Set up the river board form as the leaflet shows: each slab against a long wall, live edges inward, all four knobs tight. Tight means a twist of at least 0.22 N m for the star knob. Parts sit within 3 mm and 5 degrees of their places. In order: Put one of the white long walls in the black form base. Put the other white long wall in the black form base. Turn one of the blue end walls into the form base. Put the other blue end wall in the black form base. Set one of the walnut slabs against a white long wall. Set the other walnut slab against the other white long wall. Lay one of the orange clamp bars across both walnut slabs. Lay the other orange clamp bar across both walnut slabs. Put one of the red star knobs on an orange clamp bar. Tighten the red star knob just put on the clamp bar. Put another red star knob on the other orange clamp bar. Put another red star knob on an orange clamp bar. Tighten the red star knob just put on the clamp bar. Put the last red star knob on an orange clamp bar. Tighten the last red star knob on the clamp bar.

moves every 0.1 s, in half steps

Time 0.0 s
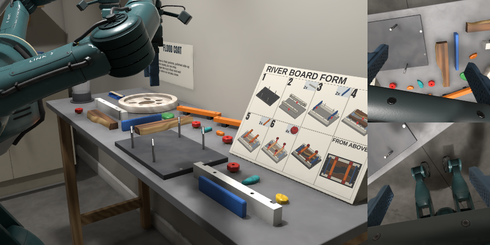C517 R478541481501600499521499402110e473513411 L438533570498600501480499598110e367493582

hold
B501502500
B505507500
B509514500
B513520500
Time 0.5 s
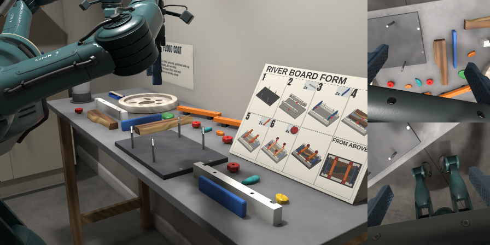C517 R479541484501600500521500402110e474513414 L439532573499600501480499598110e368493585

B517526500
B520530500
B521532500
B522533500
B522533499
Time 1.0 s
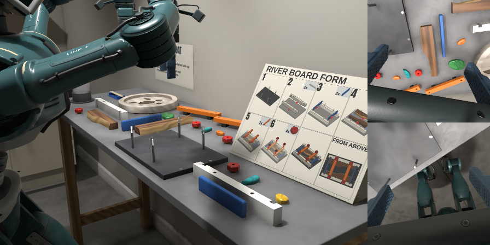C517 R487541503501600499521499402110e482513432 L447533592498600501480499598110e376493603

B520531499
B518527500
B515522500
B511516500
B506510500
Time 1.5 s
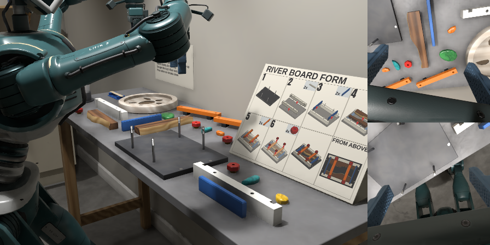C517 R494542519501600499521499402110e488513448 L454533608498600500480499598110e382493618

hold
hold
hold
hold
hold
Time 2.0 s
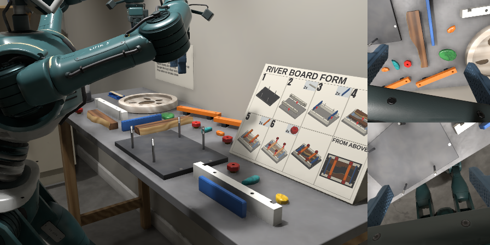C517 R493541519501600499521499402110e488513449 L453533608498600501480499598110e382493619

hold
hold
R506504492500506500491
R512510482500514500483e498492478
R520518468500522500500e495482458
R530522457500530500486e492476446
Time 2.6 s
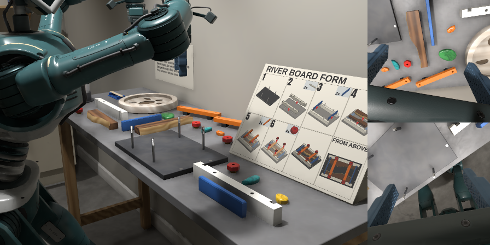C517 R496544515501600499511499401093e488512444 L453533608498600501480499598110e382493619

R535528445500534500500e488476439
R537532438500536500491
R539532436500536500500e494508439
R539532436500536500491
R539532436500536500500
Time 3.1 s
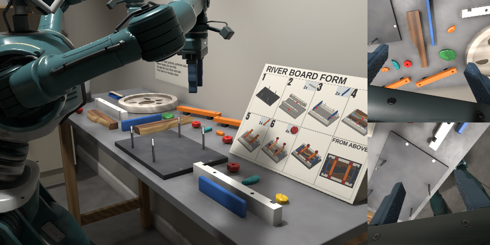C517 R505551500501600499480499402072e485511427 L454532608498600501480499598110e382493619

R539534438500536500491
R541536437500536500500
R539538438500536500491
R538542440500536500500
R537544445500536500494
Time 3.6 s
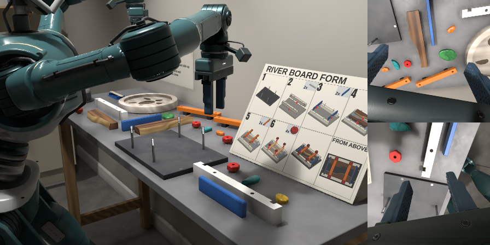C517 R516561482500600499448499415050e483517414 L453533608499600501480499598110e382493619

R536548447500536500500e489518468
R532554448500536500500
R527560455499534498500
R521568463499532498500
R515570477500526500500
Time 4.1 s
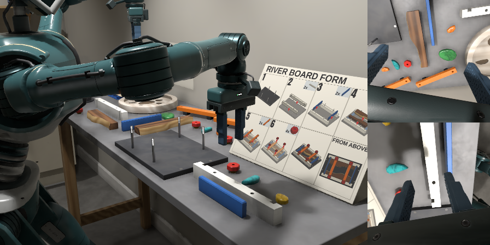C517 R524576468500600499422500437044e481524406 L453532608499600501480499598110e382494619

R508562490500516500500
R503544495500508500500
R501528498
R500514500
R500504500
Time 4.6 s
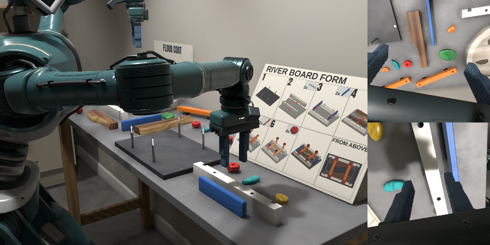C517 R526589466500600500416499446044e481529406 L453533608498600501480499598110e382494619

hold
R500500500
R500502500500500500496
R500510500
R498520499498500501496
R498530499
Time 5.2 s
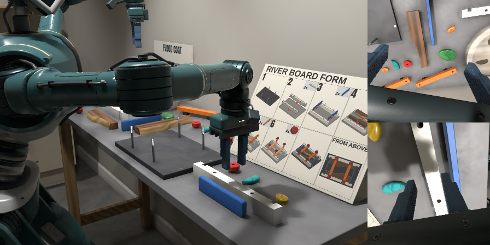C517 R525591466500600499416499446036e482530406 L453533608498600501480499598110e382494619

R496536499
R497538497
R497538497e499508498
R499538498
R500538500
